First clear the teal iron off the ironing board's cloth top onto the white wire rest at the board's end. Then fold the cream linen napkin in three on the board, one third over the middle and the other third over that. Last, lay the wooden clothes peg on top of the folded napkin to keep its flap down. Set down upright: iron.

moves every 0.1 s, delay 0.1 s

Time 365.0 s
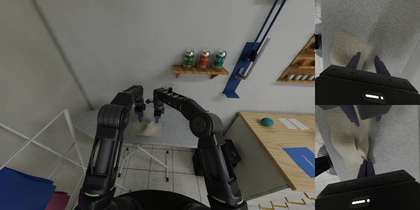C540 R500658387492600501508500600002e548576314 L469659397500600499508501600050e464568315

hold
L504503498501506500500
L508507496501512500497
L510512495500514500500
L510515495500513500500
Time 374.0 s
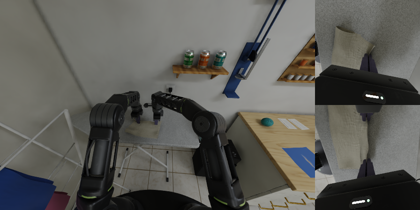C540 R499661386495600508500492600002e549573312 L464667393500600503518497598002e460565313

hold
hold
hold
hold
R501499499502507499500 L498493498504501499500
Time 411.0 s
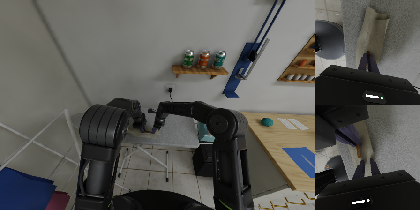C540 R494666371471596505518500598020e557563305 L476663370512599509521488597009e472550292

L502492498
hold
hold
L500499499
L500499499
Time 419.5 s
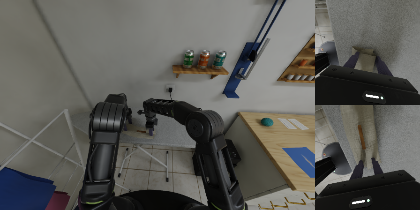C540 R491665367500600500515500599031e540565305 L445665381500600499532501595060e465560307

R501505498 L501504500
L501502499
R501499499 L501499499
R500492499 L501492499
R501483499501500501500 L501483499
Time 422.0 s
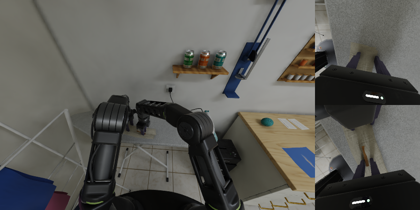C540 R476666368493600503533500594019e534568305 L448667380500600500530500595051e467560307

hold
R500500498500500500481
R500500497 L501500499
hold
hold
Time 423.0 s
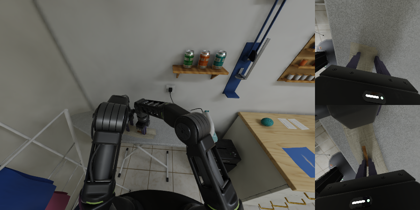C540 R478664366499600500533500594009e532569305 L448667380500600500530500595051e467560307

hold
R501499499
hold
R502498499500500499500
R506497498499500497500
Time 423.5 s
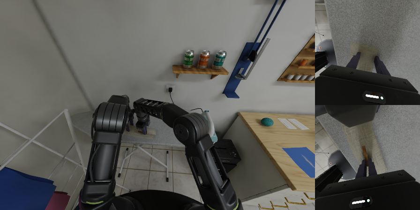C540 R479664366502600499533500594009e531570305 L448667380500600500530500595051e467560307

R511496496498500496500
R513496494499500496500
R514498493
R512499491499500499500
R509498489
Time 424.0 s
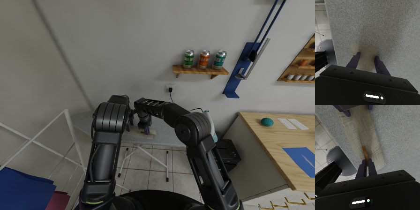C540 R485663364508600498533499594009e531568304 L448667380500600500530500595051e467560307

R505497488500500500500
R504497487
R503498491500500501500
hold
hold
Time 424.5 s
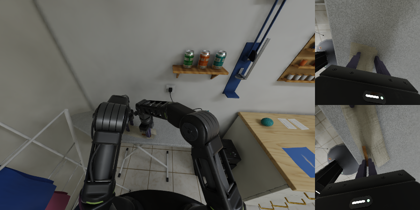C540 R487662359507600498533500594009e535563302 L448667380500600500530500595051e467560307

hold
R499495499501499501500 L500496499
R498490500502497502500 L500491499
R493488503503496503500 L499485498499500498500
R488490508505494504500 L498481498499500496504e493497498
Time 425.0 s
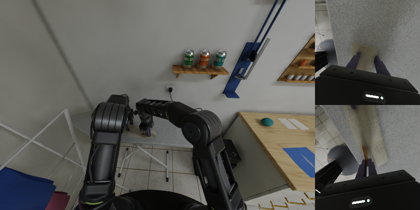C540 R486660360505600499531499595009e536562301 L448665380500600500530500595051e467559307

R483495514508492504500 L494478497499499494500e489495497
R481499519509491504500 L493477496500499492508e484493495
R481502519508492504500 L493480495500499492500
R484504516507493504500 L494485494500499493500
R490505510505495503500 L496489495501499495500
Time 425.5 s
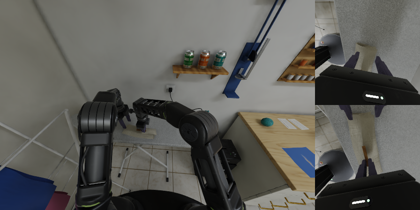C540 R477659368497599513517488598009e534563301 L445655379513599499529497596059e460556304

R496504504 L497493496501500497500
R499502501501499501500 L500496498500500498500
L501499499
hold
hold
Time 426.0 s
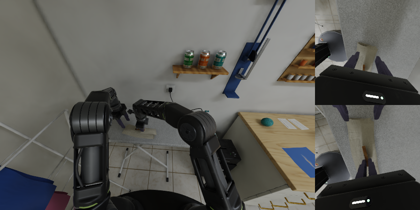C540 R474661371494599516514485598009e533565302 L444652378518598500528495596059e456555302

hold
hold
hold
R502498498
hold
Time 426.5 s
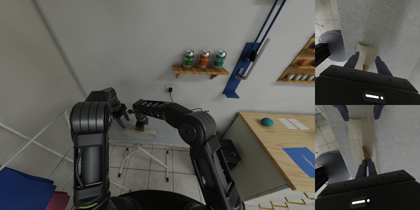C540 R474661371494599516514485598009e533565302 L443652378518598500528495596059e456555303

R501499499
hold
hold
R502504500502502500500
R504508501504503501500
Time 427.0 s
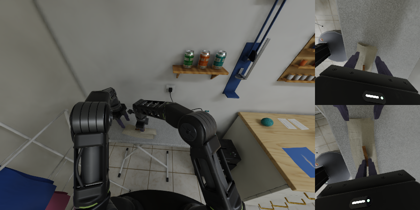C540 R475661371494599516514485598009e534564302 L443652378518598500528495596059e456555303

R503508501504503501500
R503506501503502501500
R502505500502501500500
hold
R501501499
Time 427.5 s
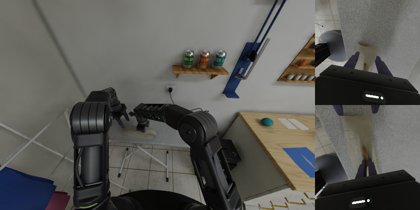C540 R476665371494598521518480596009e533563301 L443652378518598500528495596059e456555303

R501500499
hold
hold
hold
hold
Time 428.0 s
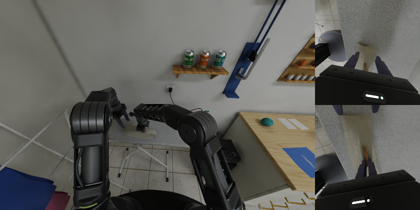C540 R476665371494598521518480596009e533563301 L443652378518598500528495596059e456555303

R500499499500500500510
hold
hold
hold
hold
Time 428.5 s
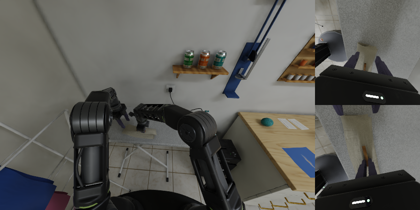C540 R476665371494598521518480596010e533564301 L443652378518598500528495596059e456555303

hold
R502493498 L499494497
R502483496 L496487495501501501500
R504475493500500500540 L494480494503501502500
R509472492500501500540 L493475493503501502500
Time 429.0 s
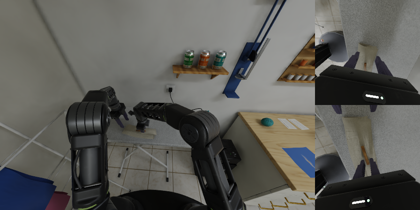C540 R476661370494598521518480596023e534562300 L442649377517599501529494596059e456553301

R519473489500501500533 L492474492502502502500
R532475486499502501500 L492474492502502502500
R542477484498503501500 L493476492502501502500e497492485
R545478483498503500500 L494480493502501502500e498494488
R546478482498502500500 L496486496e498496492
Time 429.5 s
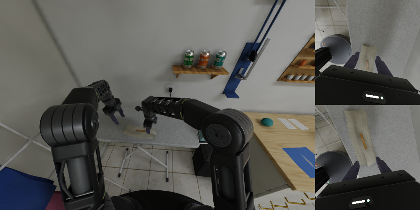C540 R491647364494598520522481596060e546552291 L437636373513599505531491595059e452548292

R547478482498502500500 Le499498497
R546479483498503500500
R544480484498503500500
R537483486498502500500 L501499498501500500500
R526488489
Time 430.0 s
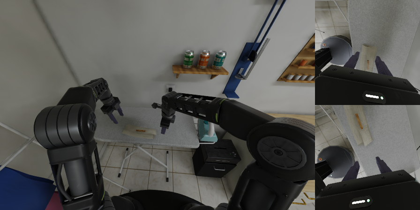C540 R515636356494598518526484595060e563544277 L437633373513599505532491594059e452547290

R515493494499501499500 L500499499
R506497498
hold
hold
hold
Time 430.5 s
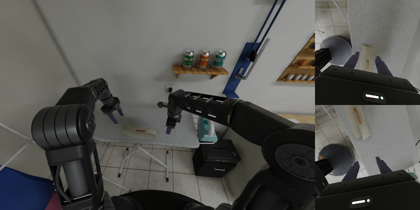C540 R521633354495598517527485595060e567543272 L437633373513599506532490594059e451546289

R500499498
hold
R500499499
hold
hold
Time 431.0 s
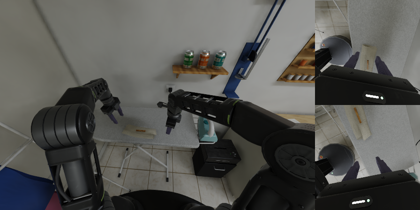C540 R521633354495598517527485595060e567543272 L437633373513599506532490594059e451546289

hold
hold
hold
hold
hold
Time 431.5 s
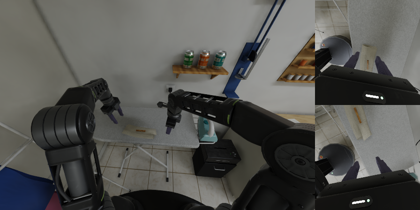C540 R521633354495598517527485595060e567543272 L437633373513599506532490594059e451546289

hold
hold
hold
hold
hold
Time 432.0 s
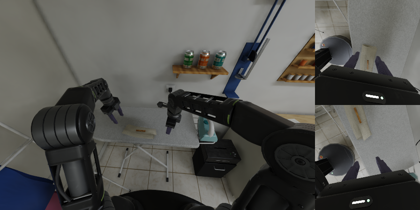C540 R521633354495598517527485595060e567543272 L437633373513599506532490594059e451546289

done
